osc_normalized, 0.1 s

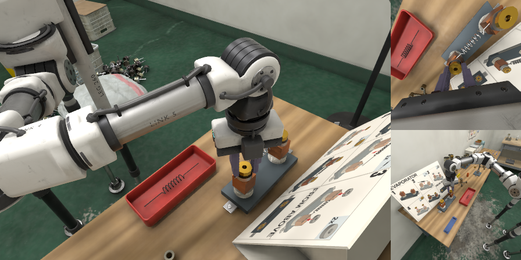R 721 89 103, 0 0 -100, 70 71 0, 27. Camera 870 -199 527, -48 53 -70, 80 60 -10

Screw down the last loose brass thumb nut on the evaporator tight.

[-0.002, -0.004, 0.000, 0.000, 0.003, -0.308, 0.67]
